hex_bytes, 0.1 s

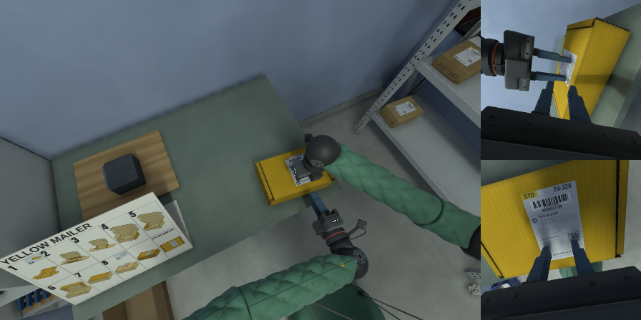R 205 756 258, 0 100 0, 95 0 31, 36. L 221 732 172, -30 24 92, 8 97 -23, 25. Base. Camera 1655, -3 92 39, 100 3 0

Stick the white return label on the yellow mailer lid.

7E1804835800800800AC38017FE7FB800800800C4B800800800
